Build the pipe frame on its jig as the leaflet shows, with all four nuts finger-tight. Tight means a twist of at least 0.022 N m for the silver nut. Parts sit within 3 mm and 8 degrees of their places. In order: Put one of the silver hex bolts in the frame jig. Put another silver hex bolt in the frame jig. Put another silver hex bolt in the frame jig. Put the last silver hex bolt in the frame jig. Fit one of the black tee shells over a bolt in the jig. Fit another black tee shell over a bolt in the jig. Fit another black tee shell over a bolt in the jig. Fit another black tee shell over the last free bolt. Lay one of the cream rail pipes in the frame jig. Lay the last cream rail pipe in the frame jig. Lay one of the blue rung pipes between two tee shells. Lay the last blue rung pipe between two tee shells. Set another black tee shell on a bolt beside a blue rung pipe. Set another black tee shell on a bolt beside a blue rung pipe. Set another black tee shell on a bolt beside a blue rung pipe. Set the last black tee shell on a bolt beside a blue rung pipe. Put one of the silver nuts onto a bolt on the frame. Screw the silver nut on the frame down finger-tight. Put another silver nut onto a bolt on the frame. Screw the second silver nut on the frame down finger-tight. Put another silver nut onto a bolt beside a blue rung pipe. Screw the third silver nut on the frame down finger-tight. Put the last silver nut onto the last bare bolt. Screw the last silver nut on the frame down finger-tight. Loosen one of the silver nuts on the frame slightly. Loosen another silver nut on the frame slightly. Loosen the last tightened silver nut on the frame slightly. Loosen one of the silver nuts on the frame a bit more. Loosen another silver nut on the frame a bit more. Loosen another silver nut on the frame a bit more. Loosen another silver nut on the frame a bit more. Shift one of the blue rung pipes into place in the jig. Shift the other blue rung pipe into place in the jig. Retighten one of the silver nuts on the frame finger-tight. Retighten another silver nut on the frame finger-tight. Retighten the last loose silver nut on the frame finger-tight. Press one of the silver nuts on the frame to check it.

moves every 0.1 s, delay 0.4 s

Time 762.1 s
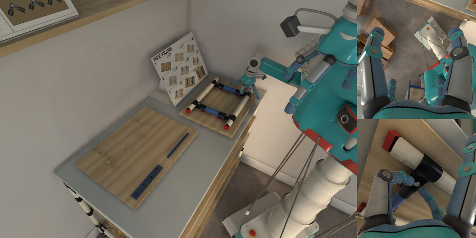C545 R594694504494600504435499424015t500486611i593500611m500514612r408500612e659652466 L562559322500600500453500588126t500573623i573500623m500427623r427500623e620539294

R500498500503456498500r499500499e510480515
R500498500502455498500
R500499500502459498500
R501499500501476499500
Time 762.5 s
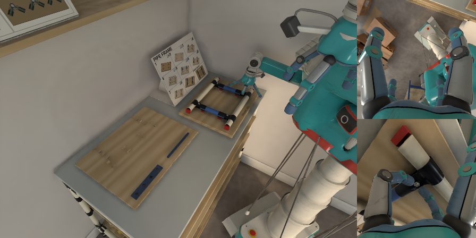C545 R594694504494600504469502405015t500486611i596500609m500514612r405500609e663646470 L562559322500600500453500588126t500573623i573500623m500427623r427500623e620539294

hold
hold
Rt500501500m500499500
R500500500t500505500m500494500
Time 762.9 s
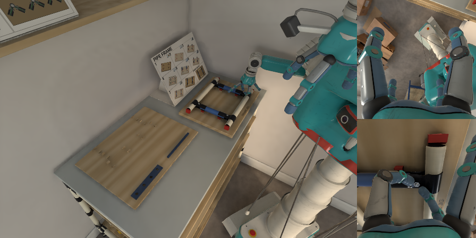C545 R594694504495600504530505405015t500486611i596500609m500514612r404500609e665638476 L562559322500600500453500588126t500573623i573500623m500427623r427500623e620539294

R500501500
R500501500500502500500t500504500m500494499
R500500500500504500500t500504500m500494499
R500500500500504500500t500499500m500499499
R500500500500507501500t500502499i499500501m500494496r501500501e498507495
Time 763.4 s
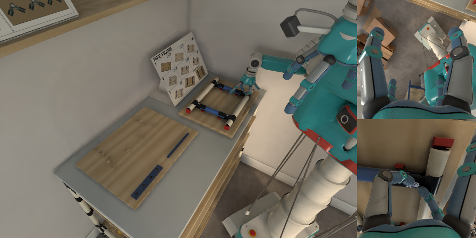C545 R595694504494600504531505405010t500489611i596500609m500512612r404500609e665639476 L562559322500600500453500588126t500573623i573500623m500427623r427500623e620539294

R500500501499521501500i498500501r503500503
R500499501498535501500t500503499i498500502m500494496r504500503
R500499501498542502500i498500502m500493496r503500502e491521484
R500500501498543502500t500503498i496500503m500492495r502500501
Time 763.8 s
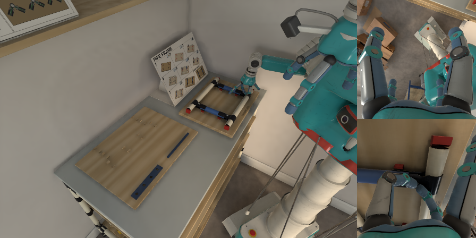C545 R595695504494600504526505404003t500492610i596500609m500509611r404500609e665640475 L562559322500600500453500588126t500573623i573500623m500427623r427500623e620539294

R500500500497543502500t500504498i498500502m500491494r503500502
R500500501497543501500t500504497i498500501m500490493e487520484
R500500501497543501500i498500502m500489492
R501500500497544501500t500505496m500488491r503500502e490513489
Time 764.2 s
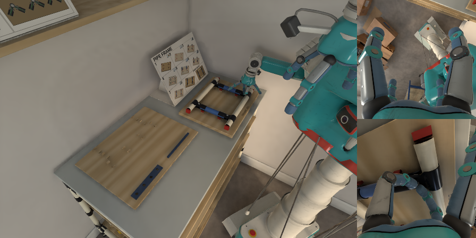C545 R594695504494600504474502403003t500492610i594500611m500509611r408500612e662648469 L562559322500600500453500588126t500573623i573500623m500427623r427500623e620539294

R501500500498544501500i497500502r503500502e496505496
R501500501498540501500t500506496i499500500m500487490r503500502e500501499
R501500501498525501500
Rt500507495i497500502m500485489r502500502
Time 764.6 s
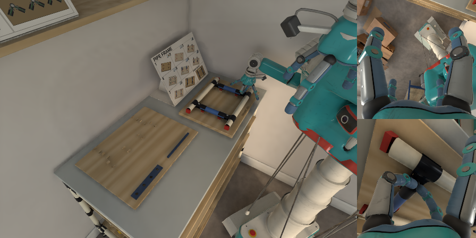C545 R594695504494600503421497439003t500492610i591500613m500508611r410500613e657655463 L562559322500600500453500588126t500573623i573500623m500427623r427500623e620539294

hold
Rt500508494i496500503m500484487r503500502
Rt500506495m500487490r502500501
R501499501t500502498i501500499m500495497r500500499
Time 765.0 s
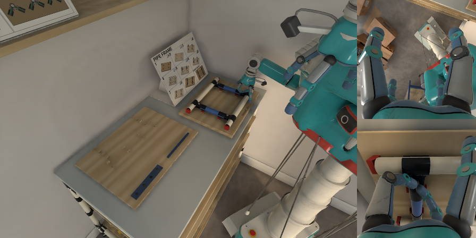C545 R594695504494600503402495481003t500492610i589500614m500508611r413500615e656656462 L562559322500600500453500588126t500573623i573500623m500427623r427500623e620539294

R501497501501496500500t500499500i502500498m500501500r498500499
R501496501502476499500t500498500m500502500
R501495501503455498500t500496500m500504500
R500496500503446498500t500495500m500505500
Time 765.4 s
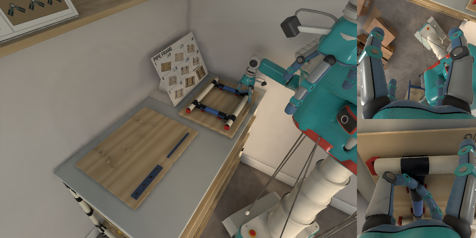C545 R594695504494600503402495481003t500492610i585500617m500508611r416500617e656656462 L562559322500600500453500588126t500573623i573500623m500427623r427500623e620539294

R500498500503445498500t500496501i504500497r495500497e513476519
R500499500503445498500i507500495m500503500r493500495
R500499500503445498500i507500495r493500494e509476517
R501499500503445498500i506500496r495500495e504486510
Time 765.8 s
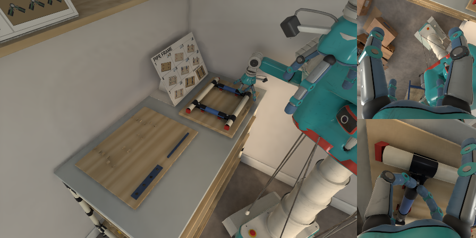C545 R594694504494600504428498431009t500489610i587500615m500511612r413500616e662648469 L562559322500600500453500588126t500573623i573500623m500427623r427500623e620539294

R500500500503448498500r497500497e500500500
R500501500502468499500t500499500r498500498e499505496
R500500500501489500500r496500496
R500499500500498500500
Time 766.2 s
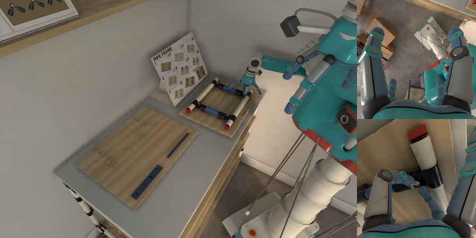C545 R594694504494600504503504400014t500486611i595500610m500514612r408500612e665639476 L562559322500600500453500588126t500573623i573500623m500427623r427500623e620539294

hold
Rt500503501m500495500
Rt500504501
R500500500t500504501m500494500
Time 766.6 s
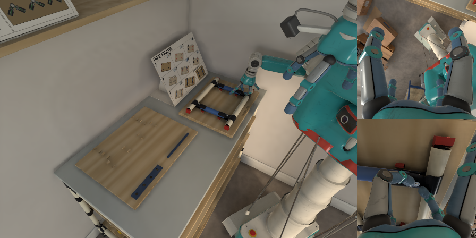C545 R594694504494600504532505405015t500486610i596500609m500514611r408500612e665640475 L562559322500600500453500588126t500573623i573500623m500427623r427500623e620539294

R500500500500502500500t500504500m500494499
R501500500500504500500t500504500m500497499
R500500501500505500500t500504500m500500499
R500499501499508500500t500502499m500495497
R500500500498522501500t500507494i498500502m500484488r498500498
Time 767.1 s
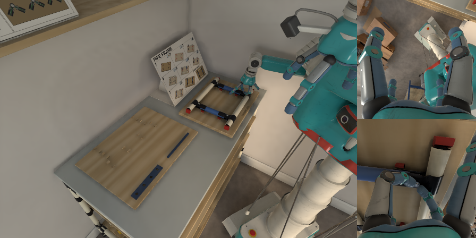C545 R594694504494600504531506405006t500490611i596500609m500510612r408500612e665640475 L562559322500600500453500588126t500573623i573500623m500427623r427500623e620539294

R500500500498536502500t500512488i495500504m500476478r501500501e493519485
R500499500498543502500t500514487i493500505m500474475r503500503
R500499501497545501500i494500505r504500503
R501499501497546501500i495500504r504500503e487521484
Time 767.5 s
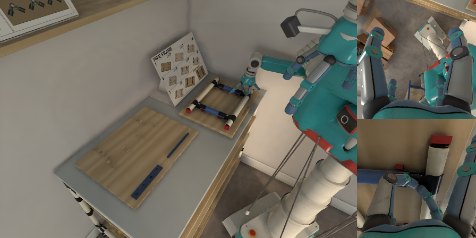C545 R594694504494600504520505402003t500493611i596500609m500510612r408500612e664642474 L562559322500600500453500588126t500573623i573500623m500427623r427500623e620539294

R501500501498545502500i494500504r504500503
R501500500498545502500t500515486
R502500500497545501500e494508493
R501500500497544501500i495500503e500500500
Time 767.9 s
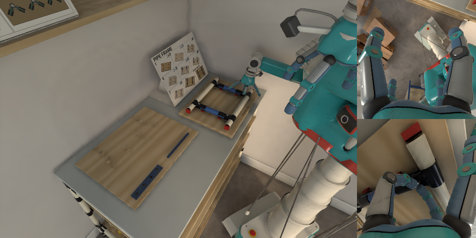C545 R594694504494600503456500410002t500493611i590500614m500508612r412500615e659651467 L562559322500600500453500588126t500573623i573500623m500427623r427500623e620539294

R501500500498541501500e504496503
R501500500499526501500i495500503
R501500502
R501500503500502500500
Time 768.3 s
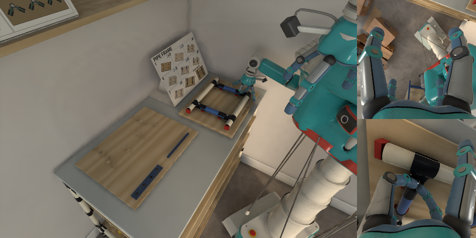C545 R594694504494600504409496458002t500493611i584500618m500508612r415500617e656655463 L562559322500600500453500588126t500573623i573500623m500427623r427500623e620539294

R501500503500501500500
Rt500511490m500480482
R501499503t500504497m500492495
R501497503500496500500t500499500m500501500
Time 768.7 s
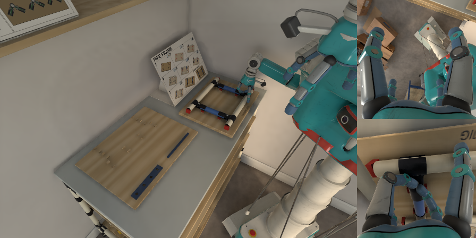C545 R594694503494600504401495488003t500493611i579500621m500509612r415500618e657655463 L562559322500600500453500588126t500573623i573500623m500427623r427500623e620539294

R501496503502475499500t500498500m500502500
R500495503503453499500t500496500m500504500
R500495501503443498500t500495500m500505500
R500498500504442498500t500495500i509500495m500505499r495500496
R500499500504442498500i513500491m500503499r492500494e511474518
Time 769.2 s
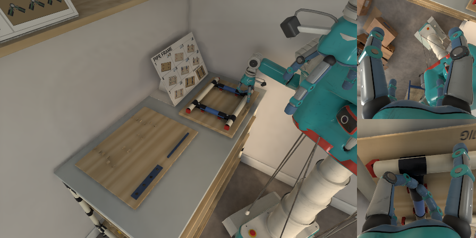C545 R594694503494600503402495481003t500493611i579500621m500509613r415500618e659653465 L562559322500600500453500588126t500573623i573500623m500427623r427500623e620539294

R501499499503442498500i512500492r494500495e506483512
R501499500503443498500i507500494r495500496e503489508
R500501500503447498500i505500496r495500496e501496503
R500500500502466499500r494500495
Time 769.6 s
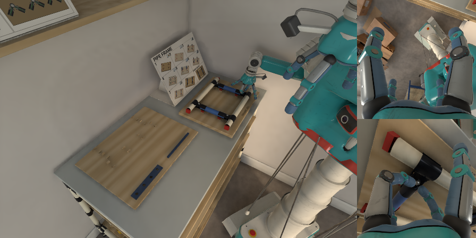C545 R594694504494600504450501414013t500487611i583500619m500514612r414500617e665641475 L562559322500600500453500588126t500573623i573500623m500427623r427500623e620539294

R500499500
Ri503500497
Ri503500497
R500499500500502500500i503500497
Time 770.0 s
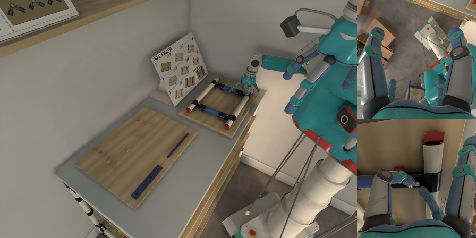C545 R594694504494600504527505404015t500486611i590500614m500515612r407500611e666637477 L562559322500600500453500588126t500573623i573500623m500427623r427500623e620539294

R500499500499514500500e497510493
R500498500498528501500
R500498500498534501500
R501499500498531501500
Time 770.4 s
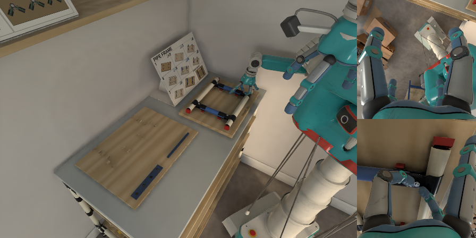C545 R594694504494600504531506405015t500486611i591500613m500515612r404500609e665637477 L562559322500600500453500588126t500573623i573500623m500427623r427500623e620539294

R501499500499519501500
R500498500500507500500
R500498500500501500500
hold
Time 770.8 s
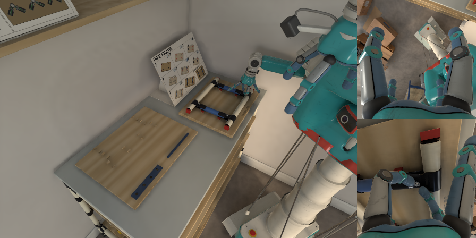C545 R594694504494600504491503400015t500486611i591500613m500515612r404500609e663644472 L562559322500600500453500588126t500573623i573500623m500427623r427500623e620539294

Rt500504501i505500495m500495500
R500500500
R500501499t500505500m500494499
R500501499500501500500t500505500m500494500
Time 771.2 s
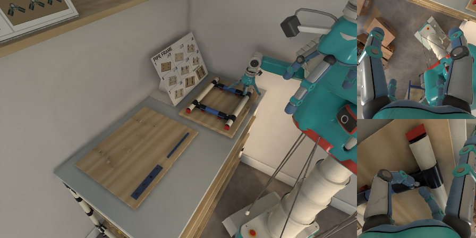C545 R594694504494600504480503402015t500486611i591500613m500515612r404500609e663644472 L562559322500600500453500588126t500573623i573500623m500427623r427500623e620539294

R500499500500502500500t500505500m500494500
R500499500500502500500t500502498m500496497
R500500500499505500500t500503496i503500498m500494494r501500501e498506496
R500501500499517501500i502500499r502500502
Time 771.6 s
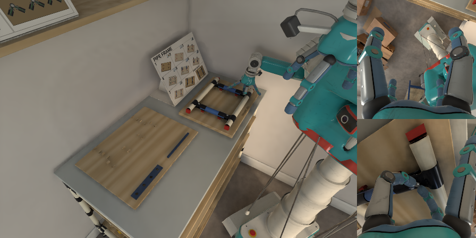C545 R594695504494600504480503402006t500490611i592500612m500510611r404500609e663645472 L562559322500600500453500588126t500573623i573500623m500427623r427500623e620539294

R500500500498529501500t500504497i501500499
R500499500498534501500i499500501m500493495r503500502
R500499500498533501500t500505497i499500501m500492495r503500502e491515487
R501499500499520501500t500506496i499500501m500491494r502500502
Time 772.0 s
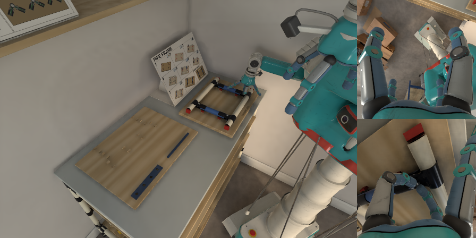C545 R594695504494600504472502404005t500491611i593500611m500509611r405500609e662647470 L562559322500600500453500588126t500573623i573500623m500427623r427500623e620539294

Rt500507495i499500501m500490493r505500504
R500499500500501500500
Rt500508494i498500501m500488492r503500502
Rt500506496i499500501m500491494
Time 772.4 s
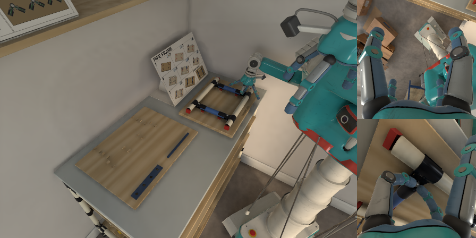C545 R594695504494600504432499427006t500490611i592500612m500510611r408500612e659652465 L562559322500600500453500588126t500573623i573500623m500427623r427500623e620539294

Rt500502499i501500500m500497498r499500499
R501498500t500499500m500501500r498500499
Rt500498500m500502500
R500498500t500496500m500504500
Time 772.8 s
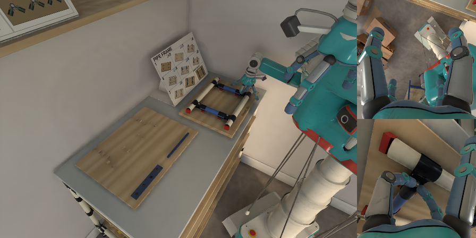C545 R594695504494600504430499429006t500490611i590500614m500510611r412500615e659652465 L562559322500600500453500588126t500573623i573500623m500427623r427500623e620539294

Rt500496500i503500498m500504500r498500499
Ri504500496r496500497
hold
Ri504500496
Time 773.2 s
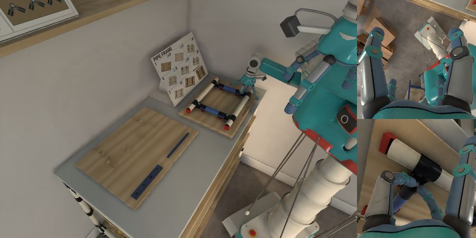C545 R594695504494600504430498429010t500488612i590500614m500511611r410500614e659652465 L562559322500600500453500588126t500573623i573500623m500427623r427500623e620539294

R500498500500498500500i504500497r497500497
R500498500501486499500r497500497
R501498500502473499500r497500497
R501499500502467499500e509486511
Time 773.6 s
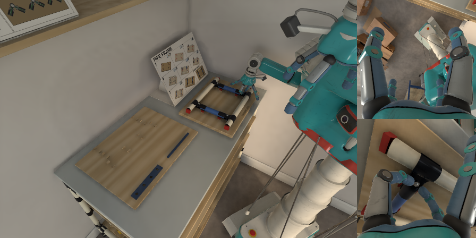C545 R594695504494600504430499429015t500486611i593500611m500514611r407500612e659652465 L562559322500600500453500588126t500573623i573500623m500427623r427500623e620539294

R500499500501468499500
R500498500501481499500
R501498500500494500500
hold
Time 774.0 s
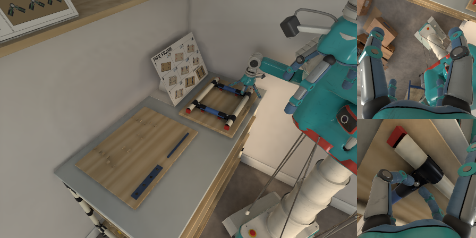C545 R594694504494600504458501409015t500486611i596500609m500514611r408500612e662648469 L562559322500600500453500588126t500573623i573500623m500427623r427500623e620539294

hold
R500499501t500505500m500496500
R500500501m500495500
R500500500500501500500t500505500m500495500
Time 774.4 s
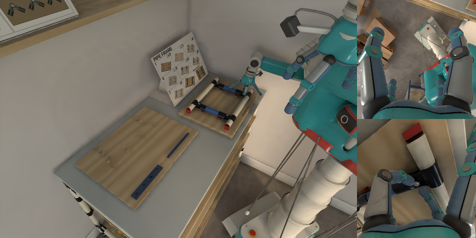C545 R594694504494600503475502403015t500486611i596500609m500514611r408500612e663645471 L562559322500600500453500588126t500573623i573500623m500427623r427500623e620539294

R500499500500502500500t500505500m500494500
R500498500500502500500t500505500m500499500
R500499500500504500500t500503498m500495497
R500500500499517501500t500503496i498500501m500493494r498500498e495510492
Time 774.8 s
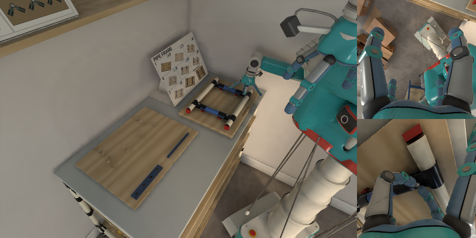C545 R594695504494600503474502404007t500490611i596500609m500510612r408500612e663645471 L562559322500600500453500588126t500573623i573500623m500427623r427500623e620539294

R500500500498530501500i498500502r499500499
R500499500498535501500i497500502
R501499500498533501500t500505496i495500504r499500499
R501499500499520501500m500492494r499500500e493510491
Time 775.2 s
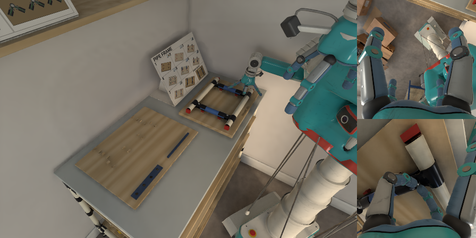C545 R594695504494600504462501408005t500491612i595500609m500510612r408500612e662647470 L562559322500600500453500588126t500573623i573500623m500427623r427500623e620539294

Rt500506495i495500504m500491493
Rt500507495i495500503m500490493r500500499
Rm500489492r502500501
Rt500506496i498500501m500491494r502500502
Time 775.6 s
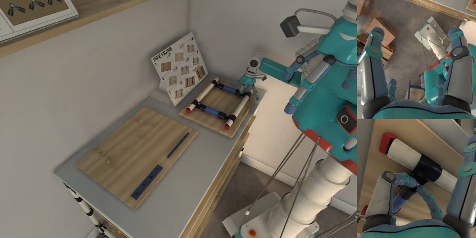C545 R594695504494600504426498432006t500491611i591500613m500510612r409500613e659653465 L562559322500600500453500588126t500573623i573500623m500427623r427500623e620539294

Rt500502499i502500499m500497498r500500501
R500498500t500499500m500501500r499500499
Rt500497500i502500499m500502500
R500497500t500496500m500504500r498500498
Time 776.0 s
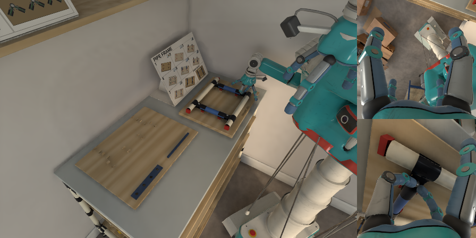C545 R594695504494600504426498433006t500491611i586500616m500510612r410500614e659653465 L562559322500600500453500588126t500573623i573500623m500427623r427500623e620539294

Rt500496500i503500498m500504500r494500495
Ri505500496
Ri505500496r495500496
Ri505500496r498500498
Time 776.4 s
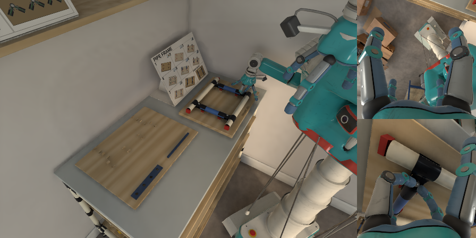C545 R594694504494600504426498433010t500488612i589500615m500512612r412500615e659653465 L562559322500600500453500588126t500573623i573500623m500427623r427500623e620539294

R500497500r497500497
R500488500499500498500i502500498
R498478498498499496500r497500497e499488519
R490474488498491496500e503477529
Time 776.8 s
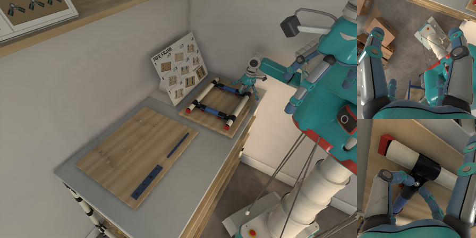C545 R594694504494600504426498433015t500486611i594500611m500515612r409500613e659653465 L562559322500600500453500588126t500573623i573500623m500427623r427500623e620539294

R482475474498482497500i503500498e500476529
R475482461500474499500r496500497e494483524
R469489453501469501500i503500497e487487523
R467494450501467501500i501500499e478493522
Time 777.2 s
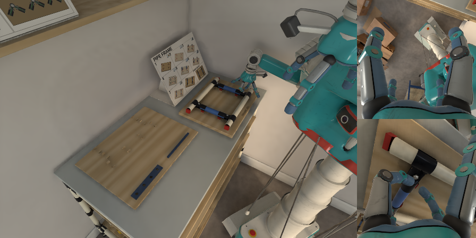C545 R592687501498600502430500429015t500486611i594500611m500515612r410500614e659648472 L562559322500600500453500588126t500573623i573500623m500427623r427500623e620539294

R467497451501467501500r497500497e470491525
R467501450501467502500r497500497e461489527
R468504451502467501500r497500497e453490526
R470509455502470501500e450499515
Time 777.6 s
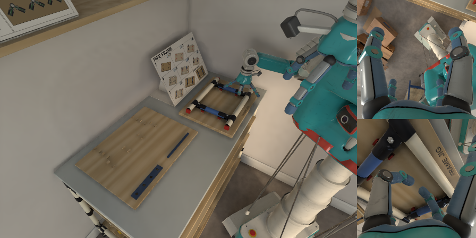C545 R580682482498600502468502405015t500486611i596500608m500515612r407500612e652642483 L562559322500600500453500588126t500573623i573500623m500427623r427500623e620539294

R474514461501474501500
R484517476501484500500
R494517490500493500500
R499510497
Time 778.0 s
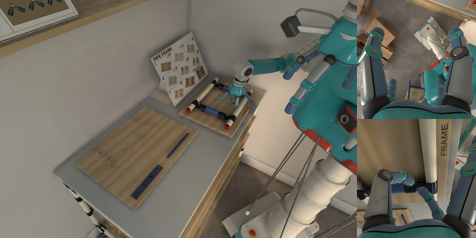C545 R566684460495600504517505401015t500486611i596500608m500515612r407500612e632639492 L562559322500600500453500588126t500573623i573500623m500427623r427500623e620539294

hold
hold
hold
R502503500
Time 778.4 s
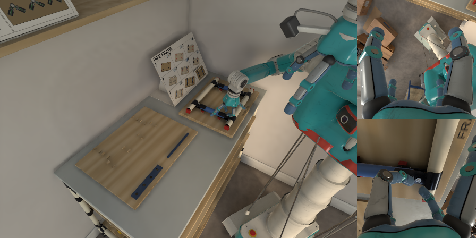C545 R562692453495600504532505405015t500486611i596500608m500515612r407500611e625641491 L562559322500600500453500588126t500573623i573500623m500427623r427500623e620539294

R503508499
R503506500
hold
R500498500
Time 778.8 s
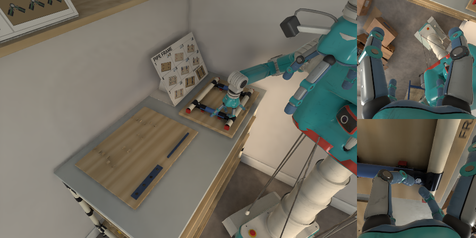C545 R562692453494600503532505405015t500486611i596500608m500515612r407500611e626642491 L562559322500600500453500588126t500573623i573500623m500427623r427500623e620539294

hold
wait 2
R500500500t500505500m500494500
R500501500
R500501500500502501500t500505500
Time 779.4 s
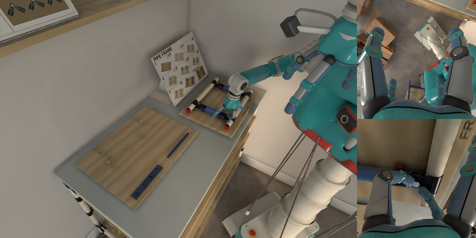C545 R563694453494600504532505405015t500486611i596500608m500515612r407500611e626642491 L562559322500600500453500588126t500573623i573500623m500427623r427500623e620539294

R500500500500504501500t500504500m500494499
R501499500500504500500t500504501m500499499
R500499500500507500500t500504501
R500500500499520501500t500504496i498500502m500489492r498500498
R500500500498534501500t500509491i495500504m500480483r501500500e509522480
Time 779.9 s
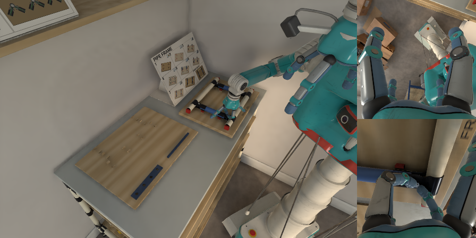C545 R563695453494600504530505405004t500492610i596500608m500510612r407500611e627642490 L562559322500600500453500588126t500573623i573500623m500427623r427500623e620539294

R500500499497540501500t500513486m500474474r503500502
R500500500497541502500i495500504m500475476r504500503
R501500500498542502500i495500504r503500502e505512486
R501500500498542501500i495500504r502500501e501504496
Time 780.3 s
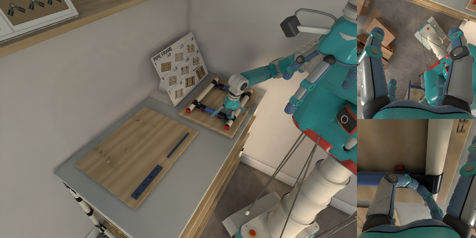C545 R563694453494600504507505400003t500494611i596500609m500510612r407500612e629648486 L562559322500600500453500588126t500573623i573500623m500427623r427500623e620539294

R501500500498541501500i494500504e499500501
R501499500497542501500i494500504e500499501
R501499500497542502500i494500504r498500499e501500500
R501500500498538502500i494500503e501501498
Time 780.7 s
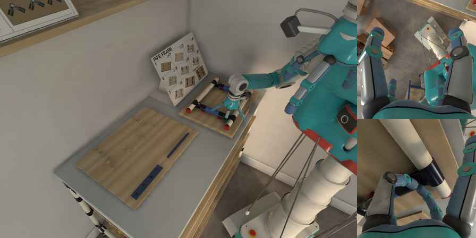C545 R563695453494600504448500415002t500493610i590500614m500509612r415500617e631653480 L562559322500600500453500588126t500573623i573500623m500427623r427500623e620539294

R501499500499523501500
R500499500499509500500
Ri496500502
R500500500500500500500
